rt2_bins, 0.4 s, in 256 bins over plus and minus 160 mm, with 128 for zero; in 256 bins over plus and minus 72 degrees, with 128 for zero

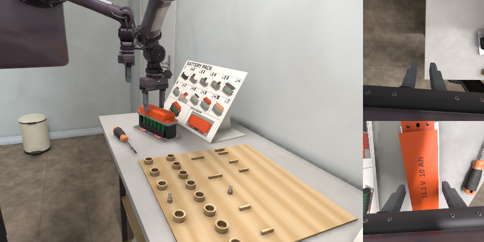R 495 69 108, 0 1 -100, -100 -5 0, 70. L 540 341 171, 0 0 -100, -37 -93 0, 23. Base. Camera -64 -695 389, 64 69 -34, 74 -67 5

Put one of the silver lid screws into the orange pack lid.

0 128 128 144 128 128 128 94 128 128 128 128 128 128 202 128 128 128
